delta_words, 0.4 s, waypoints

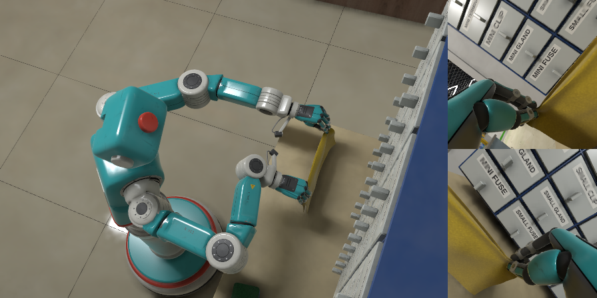R 68 1164 387, 40 91 -14, 85 -42 -30, 0, tips 9 23 82, 12 32 82, 3 31 83, -8 28 80, -18 30 72. L 131 1164 560, 62 76 -21, -71 66 25, 0, tips 11 -25 83, 17 -33 83, 5 -32 84, -8 -28 80, -17 -30 72. Camera 1268, -11 91 40, 99 12 0

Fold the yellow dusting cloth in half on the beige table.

R left 45 down 28 away 16 tipnear 2 tipright 5t503516494i502491496m499496498r500500500l500500500 L left 47 down 29 away 16 tipaway 2 tipleft 7t501481492i496508496m498506497r500499501l500500500
